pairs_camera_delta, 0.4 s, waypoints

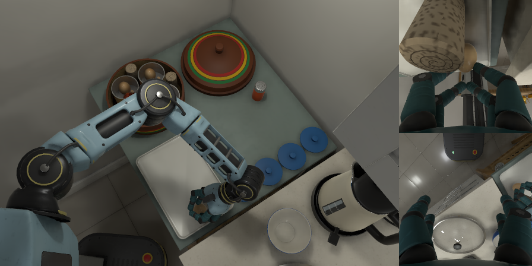R -41 371 712, 0 38 92, 8 -92 38, 112, tips 19 -66 131, 19 66 131, -19 66 131, -19 -66 131. L -9 223 973, -59 45 67, 26 89 -37, 23, tips 18 19 131, 19 -20 131, -19 -6 128, -19 9 128. Base. Camera 1898, 0 -38 -93

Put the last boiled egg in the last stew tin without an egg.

R: position x=+0 y=+0 z=+0 rotation rx=+0.0 ry=+0.0 rz=+0.0 | L: position x=-19 y=-56 z=-47 rotation rx=+0.0 ry=+2.4 rz=+5.7 grip=-15 thumb thumb_x=+0 thumb_y=-9 thumb_z=-3 index index_x=+0 index_y=+14 index_z=-5 middle middle_x=+0 middle_y=+1 middle_z=+0 ring ring_x=+0 ring_y=-2 ring_z=-1 | base forward=+0 left=+0 turn_left=+0.0
